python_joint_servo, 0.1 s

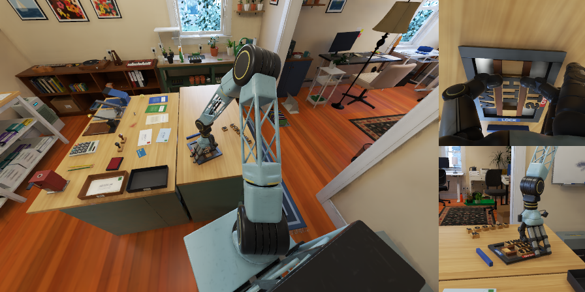R joints 28 44 28 112 -37 33 -68, 664 -66 25, 0 0 -100, -5 100 0, 32, tips 0 -29 158, 30 112 167, 0 26 159, -30 110 169. Torso joints 555. Camera 11 167 845, 60 -31 -74, -45 -89 0
arm.servo_j([0.492, 0.763, 0.487, 1.957, -0.639, 0.576, -1.193])
arm.gripper.move(0.032)
arm.move_thumb(0.000, -0.029, 0.158)
arm.move_index(0.030, 0.112, 0.167)
arm.move_middle(0.000, 0.026, 0.159)
arm.move_ring(-0.030, 0.110, 0.169)
torso.move(0.555)

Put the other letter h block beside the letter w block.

arm.gripper.move(0.017)
arm.move_thumb(0.000, -0.026, 0.156)
arm.move_index(0.030, 0.112, 0.168)
arm.move_middle(0.000, 0.021, 0.158)
arm.move_ring(-0.030, 0.112, 0.167)
